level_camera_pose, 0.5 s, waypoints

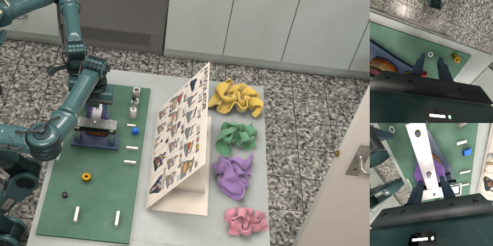R -145 1420 1271, 0 100 0, 100 0 -6, 42. L -224 1492 1415, 0 100 0, -3 0 100, 32. Base. Camera 1543, 8 75 66, 99 -10 0
R464855568500600500600500494042 L444873604500600500497500600032 B500500500

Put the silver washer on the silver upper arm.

R463845557500600500600500502046
